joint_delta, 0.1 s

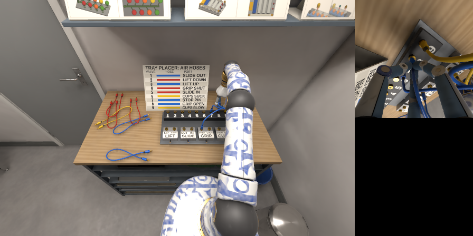R joints 12 64 1 41 -1 84 165, 651 -118 92, -15 3 -99, -99 -7 15, 4, tips 0 -12 146, 9 1 146, -7 5 147. Torso joints 595. Base. Head 0 50. Camera 16 151 735, 64 0 -77, 0 -100 0

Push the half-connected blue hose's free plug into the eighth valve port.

R500509499501500492500496t500503501i498503501m500499500 B500500500
